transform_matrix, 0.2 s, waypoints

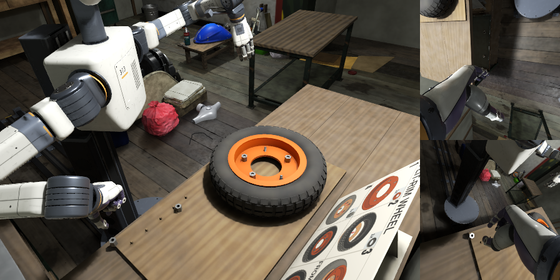R 189 -431 123, 0 1 -100, -17 99 1, 13, tips 14 27 124, 15 66 125, 7 43 74, -10 40 66, -22 39 60. L 460 408 226, 4 73 -69, -27 67 69, 96, tips 15 12 123, 21 -105 124, 4 -106 125, -13 -107 121, -28 -104 103. Base. Camera 543 -835 700, -15 77 -62, 99 14 -7
right matrix: -0.985 -0.170 0.002 0.189 -0.170 0.985 0.008 -0.431 -0.004 0.008 -1.000 0.123; gripper: 0.013; thumb: 0.014 0.027 0.124; index: 0.015 0.066 0.125; middle: 0.007 0.043 0.074; ring: -0.010 0.040 0.066; little: -0.022 0.039 0.060
left matrix: -0.963 -0.266 0.038 0.460 -0.156 0.668 0.727 0.408 -0.218 0.695 -0.685 0.226; gripper: 0.096; thumb: 0.015 0.012 0.123; index: 0.021 -0.105 0.124; middle: 0.004 -0.106 0.125; ring: -0.013 -0.107 0.121; little: -0.028 -0.104 0.103
base: 0.000 0.000 0.000

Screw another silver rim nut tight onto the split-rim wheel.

right matrix: -0.982 -0.187 -0.004 0.181 -0.187 0.982 -0.005 -0.439 0.004 -0.004 -1.000 0.085; middle: 0.007 0.044 0.074; little: -0.022 0.040 0.059
left matrix: -0.963 -0.265 0.038 0.461 -0.156 0.668 0.727 0.408 -0.218 0.695 -0.685 0.226; index: 0.021 -0.106 0.124; ring: -0.012 -0.107 0.121; little: -0.028 -0.104 0.102
